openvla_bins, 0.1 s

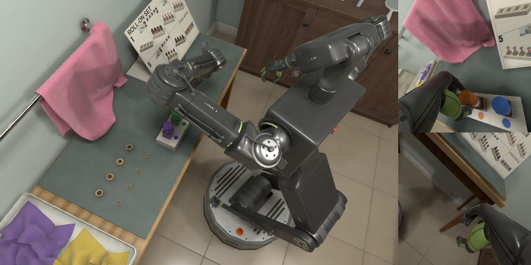R 365 -276 1470, -6 49 87, -97 -25 7, 33, tips 15 23 124, 23 71 125, 6 71 125, -10 41 66, -21 39 60. L -63 -153 1129, -6 49 87, 98 -12 14, 19, tips 15 -22 124, 15 -67 125, 6 -45 62, -10 -43 56, -22 -42 51. Base. Camera 1836, 6 -49 -87

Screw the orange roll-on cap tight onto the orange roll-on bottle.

128 128 128 128 128 128 87 128 128 128 128 128 128 128 128 128 128 128 128 128 128 128 128 128 128 128 128 128 9 128 128 128 128 128 128 128 128 128 128 128 128 128 128 128 128 128 128
